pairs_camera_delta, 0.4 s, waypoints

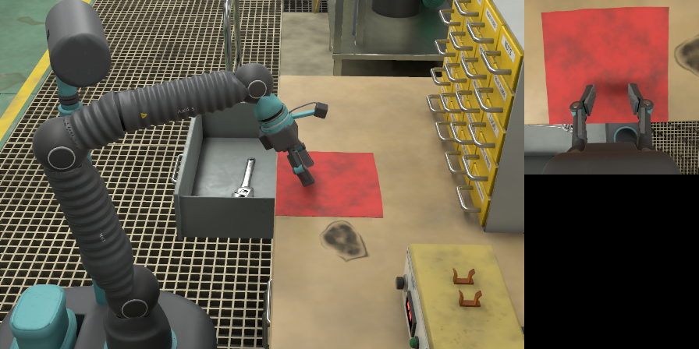R 94 -8 1483, 48 73 49, -3 57 -82, 54. Camera 1044, 0 -82 -57

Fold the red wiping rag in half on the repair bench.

position x=+43 y=+46 z=-73 rotation rx=+0.6 ry=-9.1 rz=+13.8 grip=-27
